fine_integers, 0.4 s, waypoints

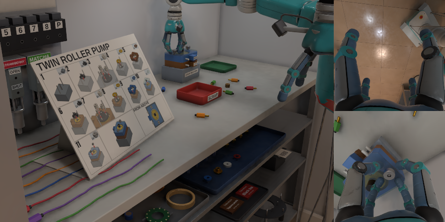R 478 -665 133, -1 -1 -100, 71 -70 0, 34, tips 0 -24 123, 24 0 123, 0 24 123, -24 0 123. L 418 280 265, 0 0 -100, 0 -100 0, 126, tips 0 73 123, 73 0 123, 0 -73 123, -73 0 123. Base. Camera 808 845 484, -18 -91 -37, -98 19 1
47790,-66482,13330,28915,12144,-158,3437,0,-2393,12312,2399,0,12287,0,2383,12287,-2371,0,12301,41829,27987,26538,31410,16,-26,12610,0,7273,12311,7280,0,12308,0,-7277,12310,-7280,0,12308,0,0,0

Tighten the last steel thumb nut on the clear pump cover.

47833,-66443,13424,21193,23186,-189,3479,0,-2372,12287,2352,0,12285,0,2416,12298,-2404,0,12312,41831,27990,26547,31410,16,-32,12610,0,7273,12311,7280,0,12308,0,-7277,12309,-7280,0,12308,0,-1,1
